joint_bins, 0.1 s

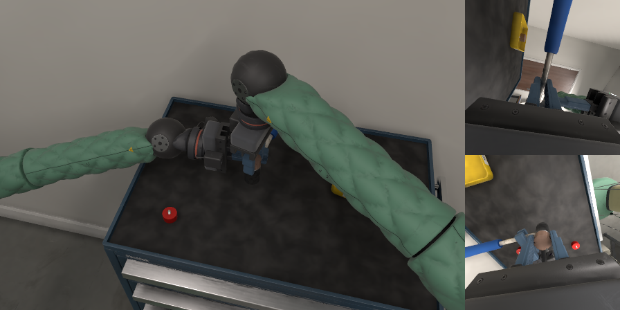R joints 89 53 -77 117 -86 101 -21, 684 -232 159, 0 0 -100, -100 9 0, 32. L joints 53 21 -61 105 -87 23 58, 731 -235 124, 14 -99 0, 0 0 100, 10. Torso joints 688. Camera 177 -386 817, 59 23 -77, 36 -93 0

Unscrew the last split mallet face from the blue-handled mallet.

128 128 128 128 128 128 128 108 128 128 128 128 128 128 128 0 128
